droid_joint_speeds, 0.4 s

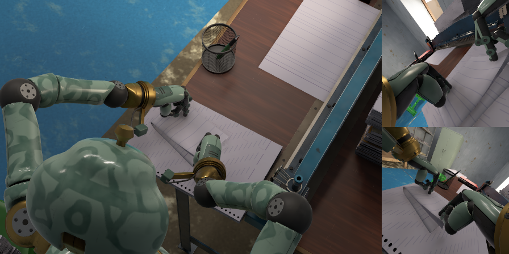R joints 111 1 47 110 27 49 -34, 415 70 57, 13 37 -92, 97 14 19, 0, tips 18 37 67, 15 40 105, 5 36 62. L joints 107 47 39 95 21 0 -83, 481 154 35, 9 -31 -95, -89 40 -22, 0, tips 18 -38 67, 15 -40 104, 5 -37 63. Torso joints 658. Camera -34 -206 1309, 35 23 -91, 54 -84 -1

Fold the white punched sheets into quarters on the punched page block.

[-0.13, -0.03, -0.03, -0.01, -0.12, 0.09, 0.07, 1.00, 0.000, 0.000, 0.000, 0.000, 0.000, 0.000, 0.000, 0.000, 0.000, 0.06, 0.02, -0.04, 0.05, 0.00, 0.01, 0.01, 1.00, 0.000, 0.000, 0.000, 0.000, 0.003, -0.001, 0.000, 0.000, 0.000, 0.001]
